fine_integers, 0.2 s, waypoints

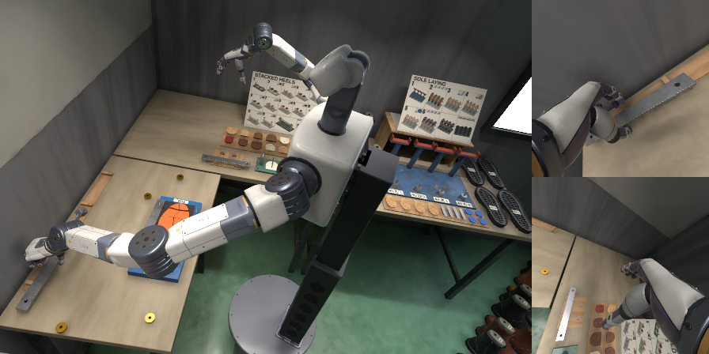R 538 -317 432, 0 0 -100, 100 0 0, 96, tips 15 -12 123, 21 106 124, 4 106 125, -13 107 122, -28 104 102. L 692 500 54, 4 2 -100, -94 -35 -4, 47, tips 15 -16 124, 24 -78 126, 6 -78 125, -10 -41 66, -22 -39 60. Camera -39 786 1066, 22 -70 -68, -89 -43 16
53791,-31695,43206,22212,22215,-6,9600,1496,-1196,12309,2111,10564,12424,396,10618,12530,-1254,10668,12163,-2808,10438,10222,69242,50034,5355,-25517,17683,-399,4673,1501,-1611,12435,2379,-7815,12592,600,-7753,12513,-1004,-4050,6582,-2154,-3906,5995

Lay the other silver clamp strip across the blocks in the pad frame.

53806,-31699,43197,22213,22219,0,9600,1493,-1193,12310,2112,10562,12425,394,10616,12531,-1256,10666,12164,-2810,10436,10223,69825,50230,4697,-25510,17664,-395,4698,1507,-1559,12426,2377,-7764,12546,604,-7739,12560,-1012,-3965,6511,-2101,-3833,5948
